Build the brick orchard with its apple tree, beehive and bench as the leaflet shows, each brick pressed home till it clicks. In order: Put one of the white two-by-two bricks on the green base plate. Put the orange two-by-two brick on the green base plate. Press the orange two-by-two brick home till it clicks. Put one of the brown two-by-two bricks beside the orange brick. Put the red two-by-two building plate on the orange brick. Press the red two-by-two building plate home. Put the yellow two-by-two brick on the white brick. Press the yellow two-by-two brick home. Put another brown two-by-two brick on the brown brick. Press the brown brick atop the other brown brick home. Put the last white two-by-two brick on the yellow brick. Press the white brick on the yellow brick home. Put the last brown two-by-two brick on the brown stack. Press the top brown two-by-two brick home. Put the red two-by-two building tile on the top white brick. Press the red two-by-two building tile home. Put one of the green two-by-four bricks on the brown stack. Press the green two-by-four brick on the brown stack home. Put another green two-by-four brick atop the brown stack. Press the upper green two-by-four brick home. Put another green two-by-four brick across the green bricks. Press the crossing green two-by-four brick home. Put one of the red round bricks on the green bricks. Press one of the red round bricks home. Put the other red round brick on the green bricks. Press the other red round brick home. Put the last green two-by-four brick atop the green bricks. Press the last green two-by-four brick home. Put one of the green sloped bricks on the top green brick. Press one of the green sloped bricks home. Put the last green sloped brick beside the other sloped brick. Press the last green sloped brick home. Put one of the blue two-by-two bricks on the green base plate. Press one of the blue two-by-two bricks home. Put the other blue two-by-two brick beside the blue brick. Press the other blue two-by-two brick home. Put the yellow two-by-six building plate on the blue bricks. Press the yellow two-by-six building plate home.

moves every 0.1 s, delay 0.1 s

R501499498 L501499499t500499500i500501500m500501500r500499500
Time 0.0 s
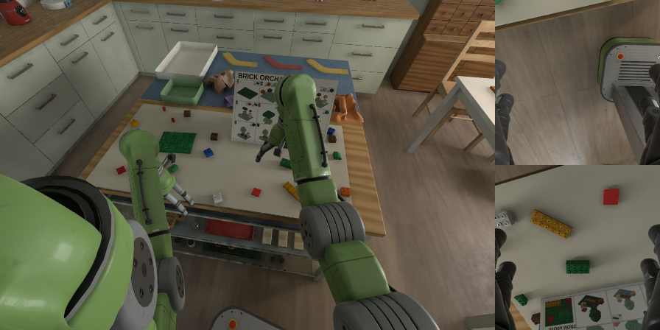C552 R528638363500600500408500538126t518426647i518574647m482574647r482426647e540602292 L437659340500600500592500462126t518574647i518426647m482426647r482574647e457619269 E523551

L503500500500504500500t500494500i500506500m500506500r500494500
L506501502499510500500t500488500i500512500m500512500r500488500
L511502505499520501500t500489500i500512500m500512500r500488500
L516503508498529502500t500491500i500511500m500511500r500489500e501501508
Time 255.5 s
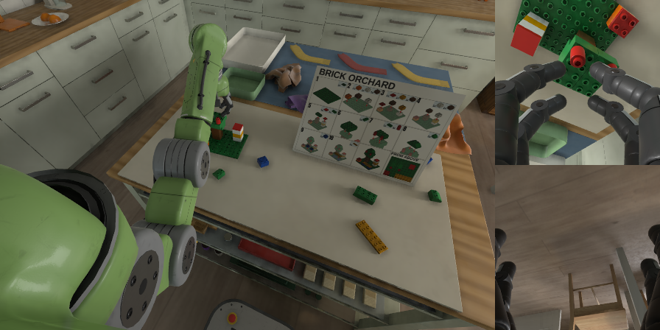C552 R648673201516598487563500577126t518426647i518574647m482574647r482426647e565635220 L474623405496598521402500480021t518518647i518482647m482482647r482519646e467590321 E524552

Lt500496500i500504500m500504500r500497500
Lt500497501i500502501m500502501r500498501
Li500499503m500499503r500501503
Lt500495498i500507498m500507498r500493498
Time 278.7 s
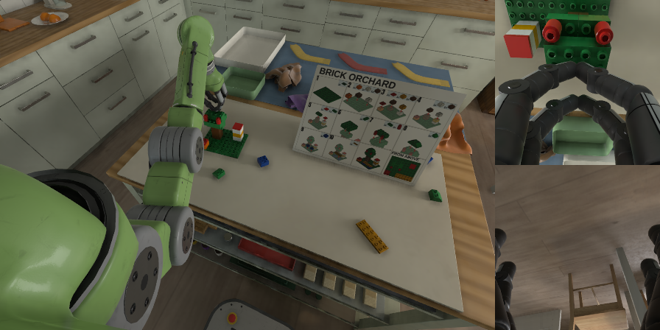C552 R648672201516598487563500577126t518426647i518574647m482574647r482426647e565634220 L472622413507598520405500531000t518504646i518493647m482496647r482506646e464588328 E524552

L500504499
L500507499
L500509499
L500512499
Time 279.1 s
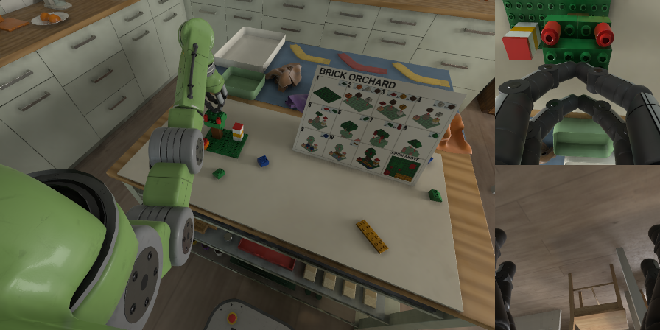C552 R648672201516598487563500577126t518426647i518574647m482574647r482426647e565634220 L472624413507598520405500531000t518503646i518493646m482496647r482506646e464589328 E524552

L500515500
L500518500
L500519500
L500518500
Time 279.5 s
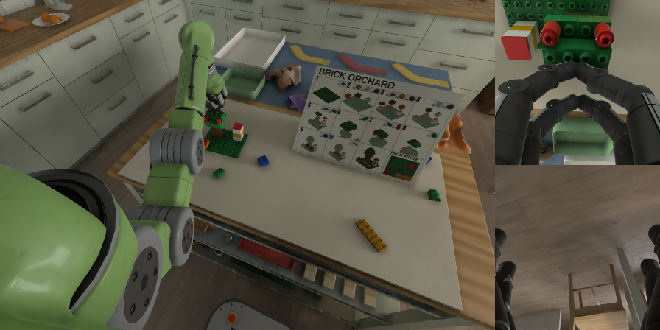C552 R648673202516598487563500577126t518426647i518574647m482574647r482426647e565635221 L472624415507597521405500531000t518503645i518493646m482496647r482506646e464589330 E524552

L499511499
L499504499
L499499499
L499494498
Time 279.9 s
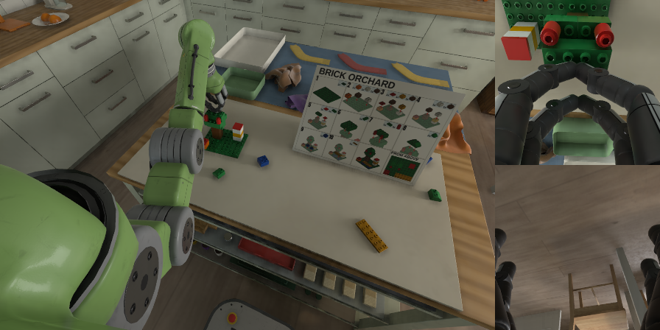C552 R648673201516598487563500577126t518426647i518574647m482574647r482426647e565634220 L472624414507598520405500531000t518503645i518493646m482496647r482506646e464589329 E524552

L499494498
Lt500490495i500516492m500516492r500485492
Lt500488495i500518492m500517491r500483492
L500499499
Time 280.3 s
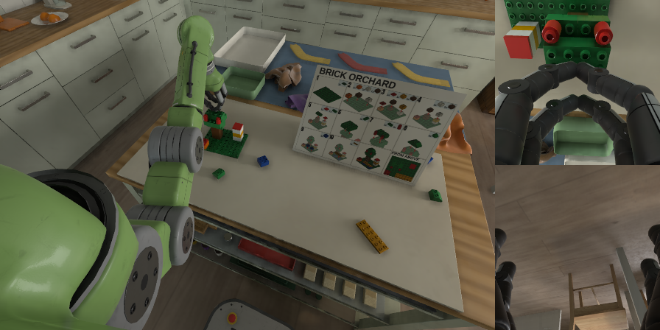C552 R648672201516598487563500577126t518426647i518574647m482574647r482426647e565634220 L472622413507598520405500532000t518504646i518493646m482496647r482506646e464588328 E524552

hold
L500500499t500489494i500518491
L499501499t500490495i500516492m500515492r500485493
L499504499
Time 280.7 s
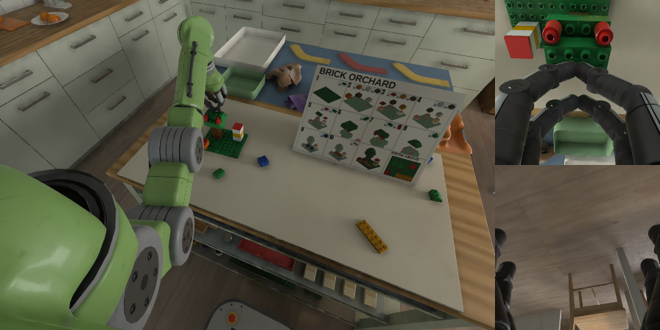C552 R648672201516598487563500577126t518426647i518574647m482574647r482426647e565634220 L472623413507598520405500532000t518504646i518493647m482496647r482506646e464588328 E524552

L500507499t500489495i500517492m500516492r500484492
L500510499
L500514500
L500518500
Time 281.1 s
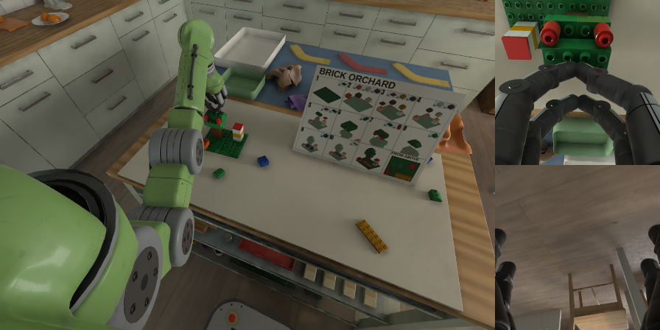C552 R648673201516598487563500577126t518426647i518574647m482574647r482426647e565634221 L472624414507598521405500531000t518503646i518493647m482496647r482506646e464589329 E524552

L500521500t500489495i500518491m500517491r500483492
L501522500
L501521500
L501513500
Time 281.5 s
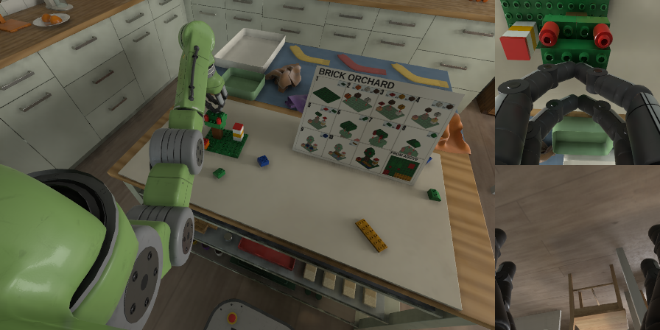C552 R648673202516598487563500577126t518426647i518574647m482574647r482426647e565635221 L472624415506597522405499531000t518503645i518492646m482496647r482506646e464589330 E524552

L500504499
L500499499
L500494499
L500494498
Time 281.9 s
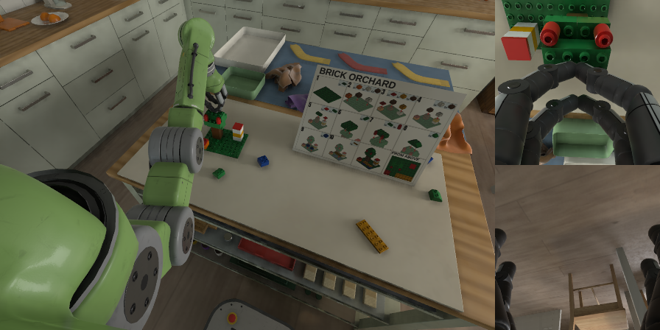C552 R648672201516598487563500577126t518426647i518574647m482574647r482426647e565634219 L472623413507598519405500531000t518503646i518493647m482496647r482506646e464588328 E524552

Lt500490495i500518492r500484492
Li500517492m500516492
hold
hold
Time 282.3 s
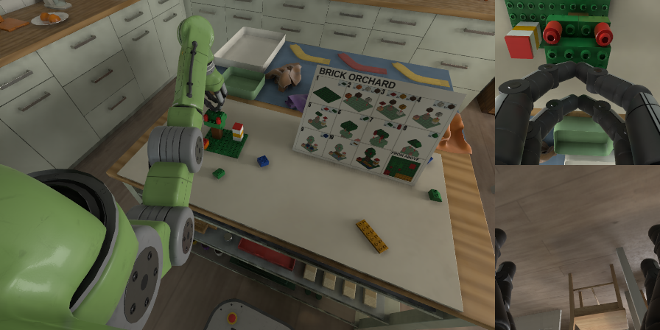C552 R648672201516598487563500577126t518426647i518574647m482574647r482426647e565634220 L472622413507598520405500531000t518503646i518493647m482496647r482506646e464587328 E524552

hold
hold
hold
hold
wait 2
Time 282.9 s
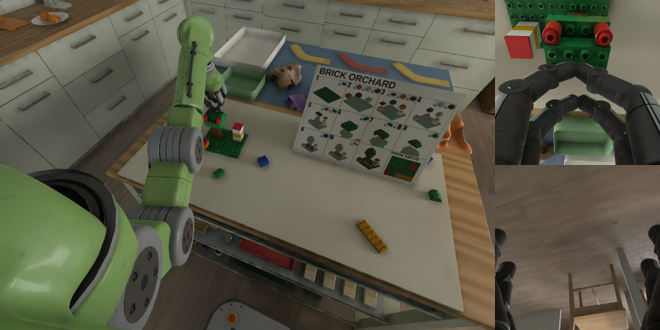C552 R648672201516598487563500577126t518426647i518574647m482574647r482426647e565634220 L472622413507598520405500532000t518503646i518493647m482496647r482506646e464587328 E524552

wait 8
L500501499
L500504499
L500508499
L499511500
L499516500
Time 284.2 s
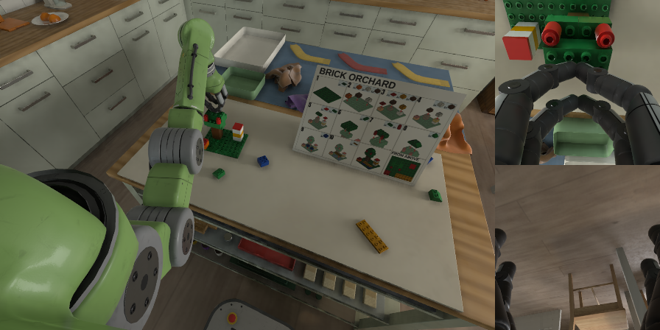C552 R648672201516598487563500577126t518426647i518574647m482574647r482426647e565634220 L472624413507598520405500531000t518503646i518493646m482496647r482506646e464588328 E524552

L499520501t501489494i500518491m500517491r500483491
L499523501i500518492
L499524501
L499522501r500483492
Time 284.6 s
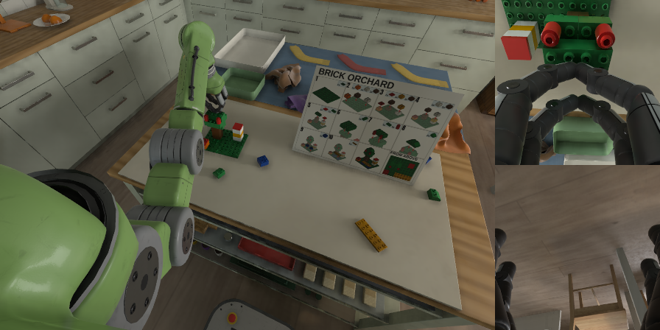C552 R648673202516598487563500577126t518426647i518574647m482574647r482426647e565635222 L472624415507597522405500531000t518503645i518494645m482496647r482506646e464590330 E524552

L498513500t500490496
Re500499500 L498503499e500504499
L498497499
L499494499
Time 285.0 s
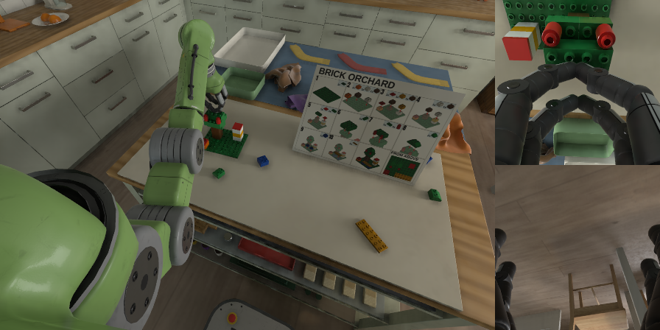C552 R648672201516598487563500577126t518426647i518574647m482574647r482426647e565634220 L472624413507598520405500531000t518503646i518493646m482496647r482506646e464589328 E524552

L499494498
hold
Lt500488494
hold
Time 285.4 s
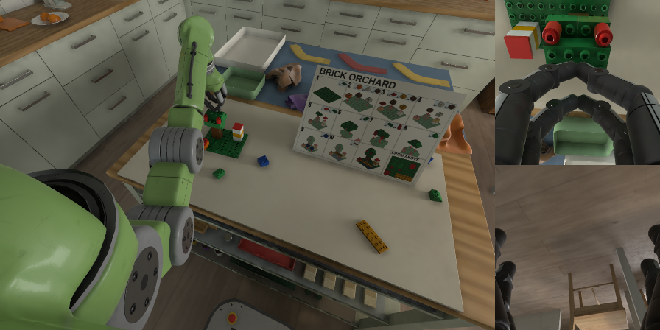C552 R648672201516598487563500577126t518426647i518574647m482574647r482426647e565634220 L472622413507598520405500531000t518504646i518493647m482496647r482506646e464588328 E524552

hold
hold
L500501498
L500504497
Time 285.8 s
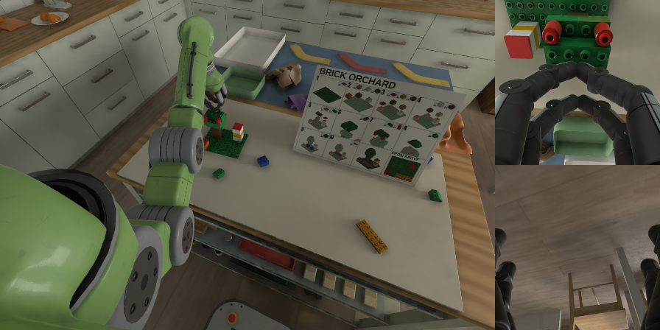C552 R648672201516598487563500577126t518426647i518574647m482574647r482426647e565634220 L472623413507598520405500531000t518504646i518493647m482496647r482506646e464589328 E524552

L499506497
L499508499
L499511499
L500514499
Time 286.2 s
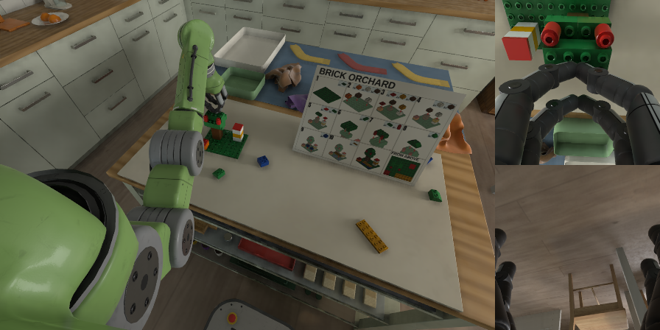C552 R648673201516598487563500577126t518426647i518574647m482574647r482426647e565634220 L472624413507598521405500531000t518503646i518493647m482496647r482506646e464590328 E524552

L500516499
L500517499
hold
L499517500
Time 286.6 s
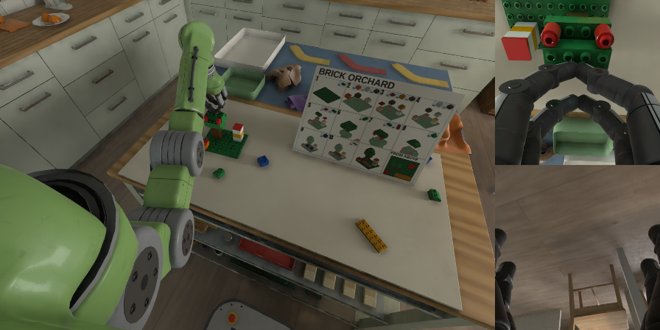C552 R648673202516598487563500577126t518426647i518574647m482574647r482426647e565634221 L472624414507597521405500531000t518503646i518493646m482496647r482506646e464590329 E524552

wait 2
L500518499
L500519499
L499519498
L499520498
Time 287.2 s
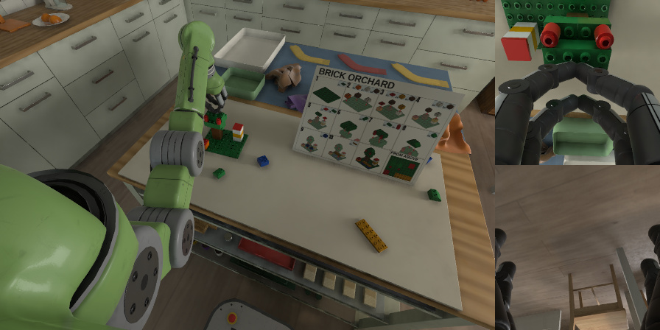C552 R648673202516598487563500577126t518426647i518574647m482574647r482426647e565634221 L472624414507597521405500531000t518503645i518493646m482496647r482506646e464590329 E524552

hold
hold
L500514499
L500509500
L500505500
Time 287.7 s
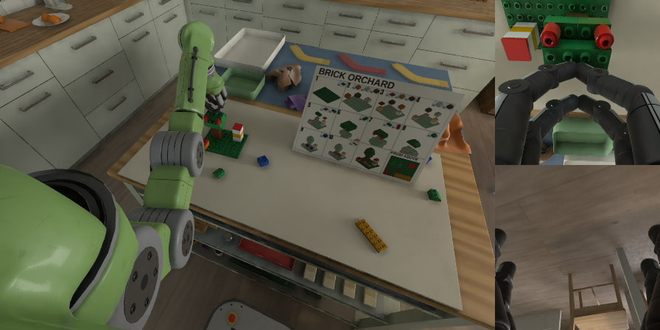C552 R648673201516598487563500577126t518426647i518574647m482574647r482426647e565634221 L472624413506598521405500531000t518503645i518493646m482496647r482506646e464590329 E524552

L500501500
L500497500
L500494500
L500494499
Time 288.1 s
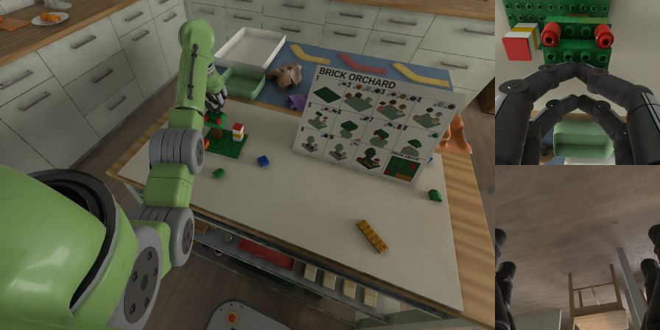C552 R648672201516598487563500577126t518426647i518574647m482574647r482426647e565634220 L472624413507598520405500531000t518504646i518493647m482496647r482506646e464589328 E524552

L499496499
hold
hold
L500495498
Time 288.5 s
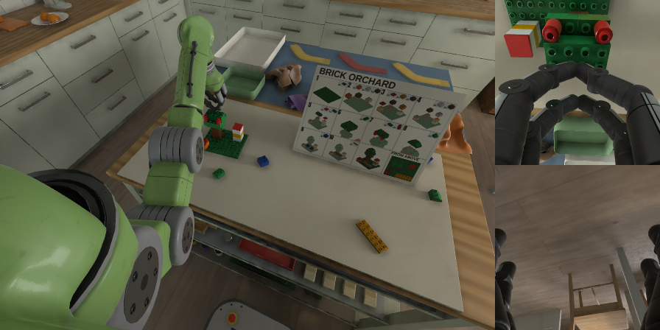C552 R648672201516598487563500577126t518426647i518574647m482574647r482426647e565634220 L472622413507598520405500531000t518504646i518493647m482496647r482506646e464588328 E524552

L502489497501501500500t500489495i500517492r500484492
L511484493501503500500t500498497i500508495m500507495r500493495
L522483487501505499500t500514500i500491499m500489499r500510499
L535488478502507499500t500520500i500478500m500476500r500522500
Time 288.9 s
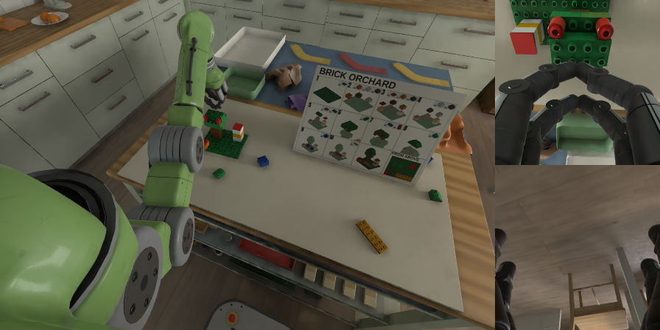C552 R648672201516598487563500577126t518426647i518574647m482574647r482426647e565634220 L476617411508598521406500534000t518505646i518493646m482495646r482507646e466586326 E524552

L546496472503510499500t500518501i500477501m500476501r500522501
L552504469503511499500t500515501r500516501
L554508468503511498500
Re500499500 L553509469503511498500e518520479
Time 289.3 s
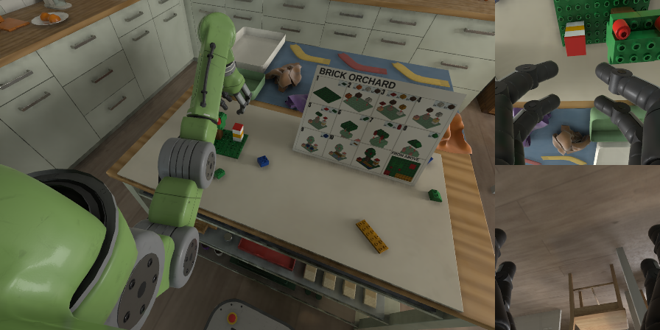C552 R648672201516598487563500577126t518426647i518574647m482574647r482426647e565634220 L495617400512596524412499547040t518527647i518472646m482472647r482528646e473592316 E524552

Re500498500 L549509471502511498500e517518483
L537508478501509498500
L524505485501506498500
L511502493
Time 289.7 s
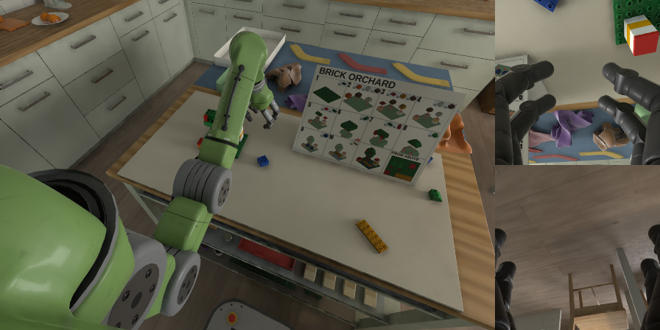C552 R648672201516598487563500577126t518426647i518574647m482574647r482426647e565633220 L514620390518595526419499558044t518530647i518470646m482470647r482530646e479598310 E524552

L503501497
hold
hold
hold
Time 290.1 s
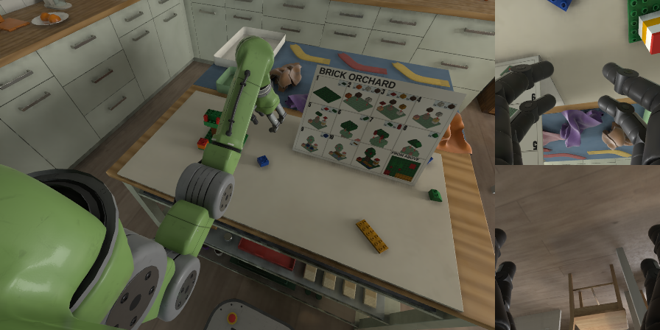C552 R648672201516598487563500577126t518426647i518574647m482574647r482426647e565633220 L516620388519595526420500559044t518530647i518470646m482470647r482530646e479598310 E524552

B501496492
B503489479
L501499499 B505482464
B506475451
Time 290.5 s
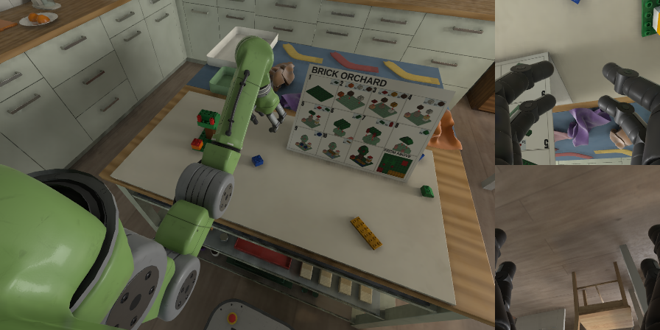C552 R649671201517598487564500577126t518426647i518574647m482574647r482426647e567633220 L516620388519595525420500560044t518530647i518470646m482470647r482530646e481598310 E524552

B507469440
B508464432
B509462427
B509461425
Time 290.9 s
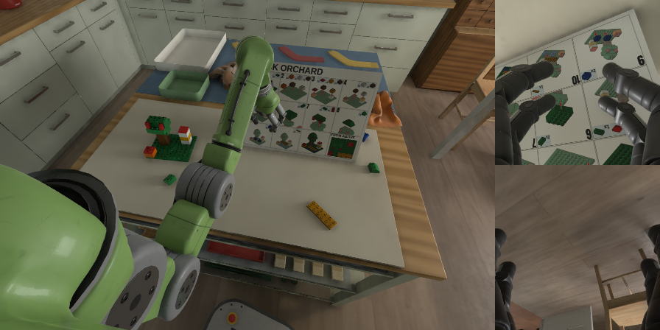C552 R648672201516598487563500577126t518426647i518574647m482574647r482426647e565633219 L516620388519595525420500560044t518530647i518470646m482470647r482530646e479598309 E524552

B508463427
B507466433
B507470442
B506476453
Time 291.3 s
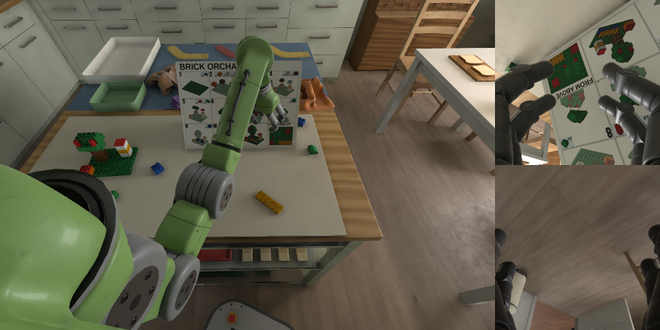C552 R648673201516598487563500577126t518426647i518574647m482574647r482426647e562633221 L515620388518595525420500559044t518530647i518470646m482470647r482530646e475598309 E524552

B504483467
B502491482
hold
hold
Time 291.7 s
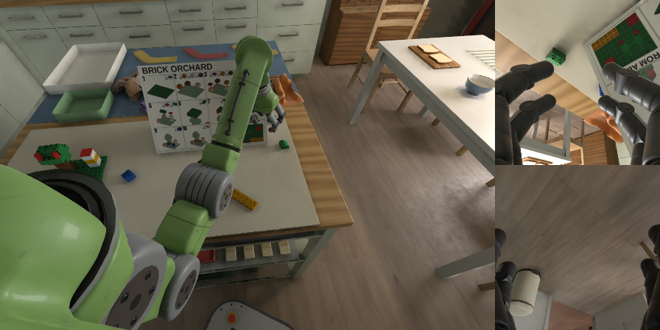C552 R647673201516598487563500577126t518426647i518574647m482574647r482426647e563633220 L515620389518595526420499559044t518530647i518470646m482470647r482530646e478598310 E524552

hold
hold
hold
hold
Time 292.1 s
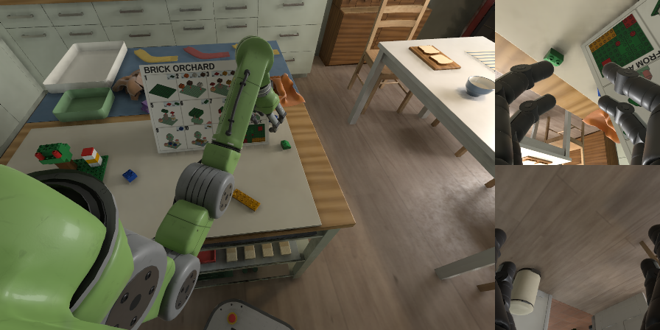C552 R648672201516598487563500577126t518426647i518574647m482574647r482426647e565633220 L516620388519595525420500559044t518530647i518470646m482470647r482530646e479598310 E524552

hold
hold
hold
L502503501500503500500
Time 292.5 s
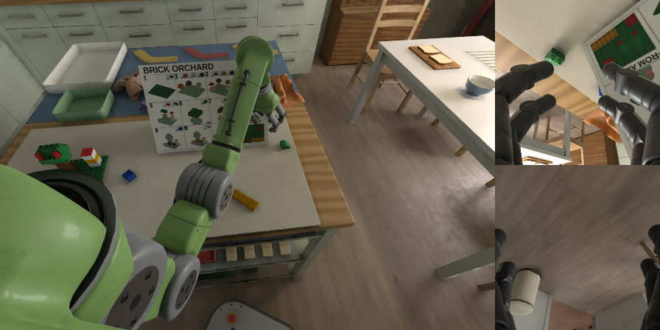C552 R648672201516598487563500577126t518426647i518574647m482574647r482426647e565633220 L516620388519595526420500559044t518530647i518470646m482470647r482530646e479598310 E524552

L508507504499507501500
L518515508498513501500
L526522512498519502500
L532529515498524503500
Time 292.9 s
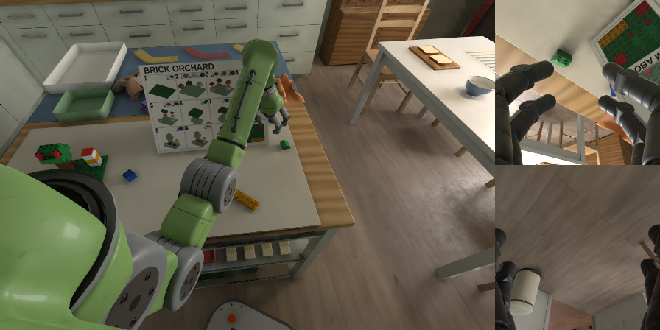C552 R648672201516598487563500577126t518426647i518574647m482574647r482426647e565633220 L523626392521596519432500573044t518530647i518470646m482470647r482530646e483598315 E524552

L535533516498527503500
L532535515498526503500
L526533512499523503500
L516525507500517502500
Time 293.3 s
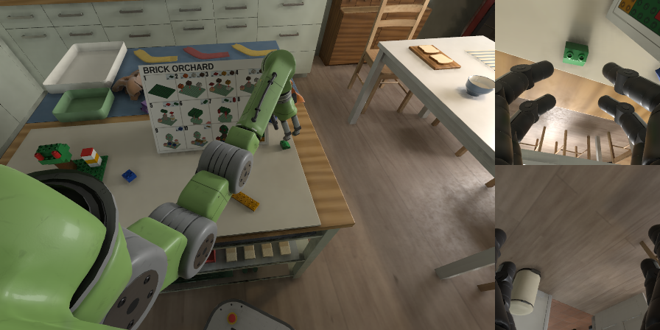C552 R648672201516598487563500577126t518426647i518574647m482574647r482426647e565633220 L536641398520598507463501593044t518530647i518470646m482470647r482530646e490595325 E524552

L507516502501510501500
L502507500
hold
hold
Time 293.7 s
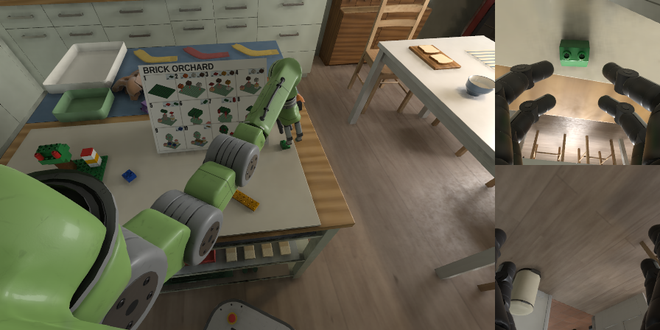C552 R648672201516598487563500577126t518426647i518574647m482574647r482426647e565633220 L539645399520598505471501596044t518530647i518470646m482470647r482530646e492594326 E524552

hold
L501505498501501499500
L502510497501502499500
L502515497500502500500
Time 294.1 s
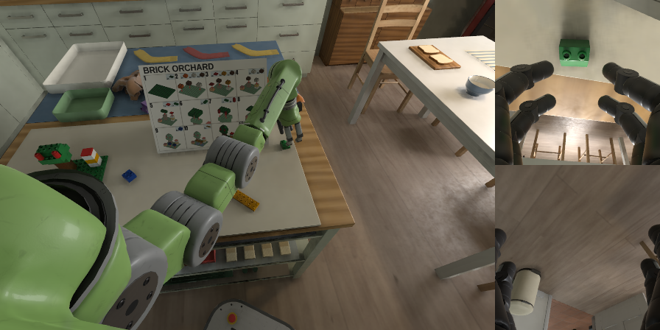C552 R648672201516598487563500577126t518426647i518574647m482574647r482426647e565633220 L539647398520598506472500596044t518530647i518470646m482470647r482530646e492595326 E524552

L501516499
L500515499
L499510499
hold
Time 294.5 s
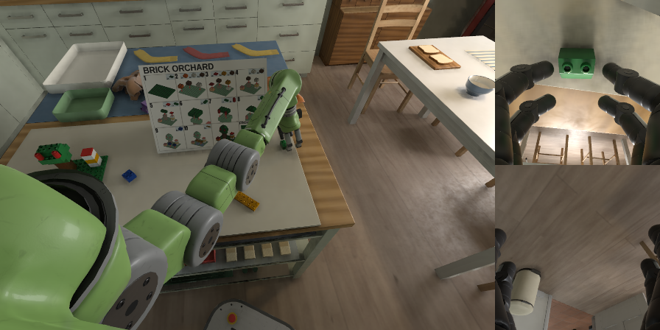C552 R648672201516598487563500577126t518426647i518574647m482574647r482426647e565633220 L540654398520598505473500596044t518530647i518470646m482470647r482530646e492598326 E524552

hold
hold
Lt500496499i500502500m500503500r500498500
Lt500491499i500508500m500508500r500492500
Lt500487500i500512500m500512500r500488500
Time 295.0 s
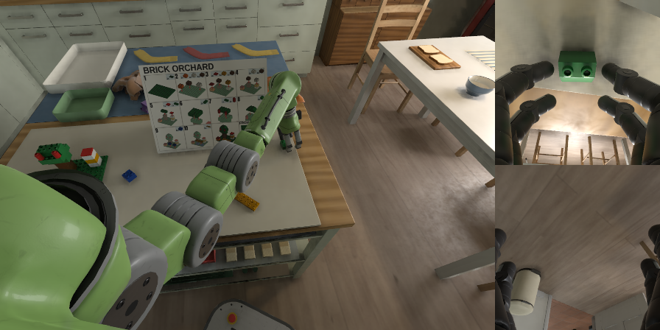C552 R648672201516598487563500577126t518426647i518574647m482574647r482426647e565633220 L540654398520598506473500596038t518526646i518472646m482473647r482528646e492599325 E524552

Lt500489500i500512500m500512500r500488500
Lt500499499i500502499m500503499r500498499
L499500499t500497498i500507497m500504498r500497498
Lt500493496i500512495m500507496r500493496
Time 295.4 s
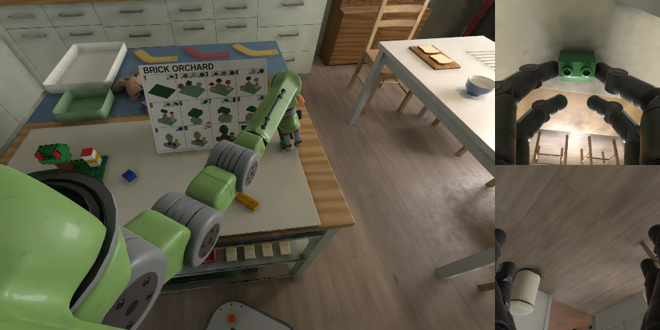C552 R648672201516598487563500577126t518426647i518574647m482574647r482426647e565633220 L540654398520598506473500596029t518522647i518477647m482482646r482519646e492598326 E524552

Li500512496m500508497r500492497
Lt500490497i500513496m500508498r500492498
hold
hold
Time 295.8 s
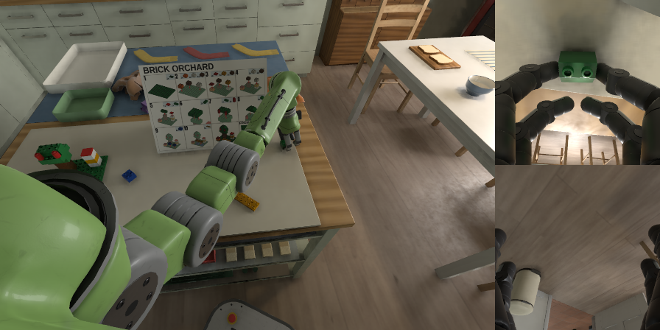C552 R648672201516598487563500577126t518426647i518574647m482574647r482426647e565633220 L540654398520598506473500596027t518521646i518478646m482491643r482510643e492599325 E524552

Lm500501500
hold
L499498500
L499493499
L497486499500499500500
L493474498500495500500
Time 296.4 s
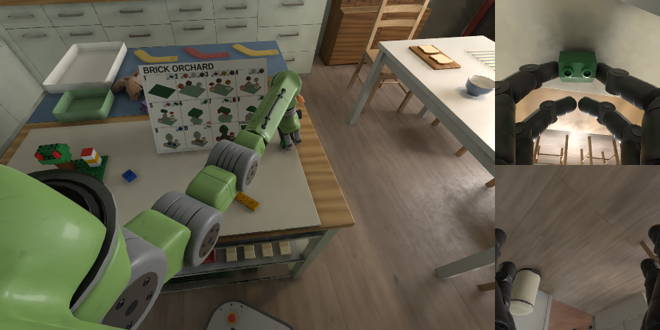C552 R648672201516598487563500577126t518426647i518574647m482574647r482426647e565633220 L540653398520598506473500596027t518521646i518478646m482492643r482509642e492598325 E524552

L486462496500490500500
L471459493500484500500
L456462490500480500500
L443471489499477500500
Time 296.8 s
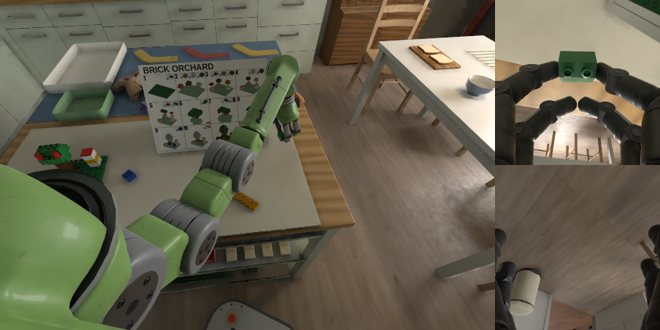C552 R648672201516598487563500577126t518426647i518574647m482574647r482426647e565633220 L534639397519598509460499592027t518521646i518478646m482492643r482509642e489596323 E524552

L436478489499475500500
L433485489498475500500
L433488490498474500500
L433490491498474501500
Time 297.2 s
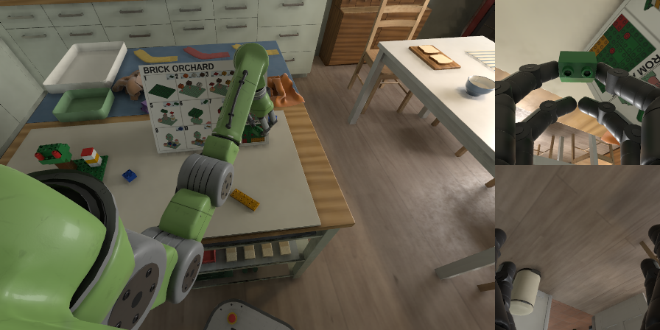C552 R648672201516598487563500577126t518426647i518574647m482574647r482426647e565633220 L506629392515597516428500569027t518521646i518478646m482492643r482509642e474598313 E524552

L433490491499474501500e475500486
L432490492499473501500e476501490
L431490492499472500500e477498492
Re500499500 L432490493499472500500e478493492
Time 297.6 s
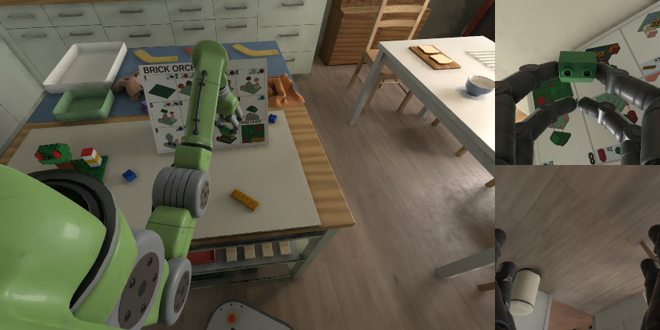C552 R648672201516598487563500577126t518426647i518574647m482574647r482426647e565633220 L478624389508598520407500537027t518521646i518478646m482492643r482509642e464598308 E524552

L432489493499472501500
L433489493499472501500
L433488493499472500500
L433487494500471500500
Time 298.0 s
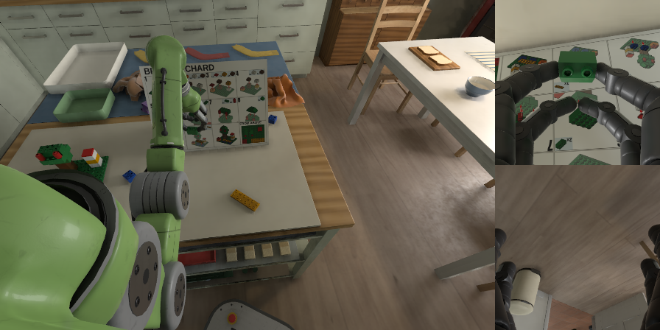C552 R648673201516598487563500577126t518426647i518574647m482574647r482426647e565634220 L449621386500598521400501497027t518521646i518478646m482492643r482509642e455595305 E524552

L433487494500471501500
L434488493500471501500
L435488492500471501500
L434488491500471501500
